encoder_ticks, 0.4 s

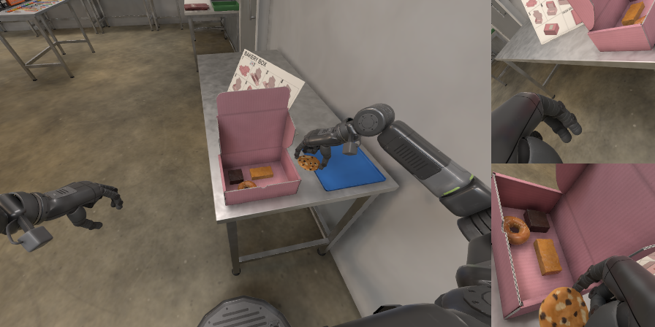R joints 36 61 -28 102 80 -69 -20, 469 -315 933, 1 0 -100, 72 70 0, 45, tips 14 8 125, 15 89 126, 6 45 63, -10 43 56, -22 42 51. L joints 43 83 -50 128 73 -46 12, 386 269 952, 7 -5 -100, -81 57 -8, 41, tips 15 -19 125, 24 -75 125, 6 -75 126, -10 -40 66, -21 -40 59. Torso joints 312. Base. Head -12 46. Camera 82 -17 1402, 66 -14 -74, -21 -98 1
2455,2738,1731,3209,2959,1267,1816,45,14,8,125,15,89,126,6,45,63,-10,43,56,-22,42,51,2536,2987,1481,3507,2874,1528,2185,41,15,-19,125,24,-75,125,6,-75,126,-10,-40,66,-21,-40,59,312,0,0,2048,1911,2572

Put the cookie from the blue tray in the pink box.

2557,2581,1642,3145,2988,1169,1639,30,15,20,124,16,78,127,6,45,63,-11,43,56,-21,41,51,2536,2988,1481,3508,2873,1528,2186,41,15,-19,125,24,-75,126,6,-75,126,-10,-40,66,-22,-40,59,312,0,0,2048,1911,2572
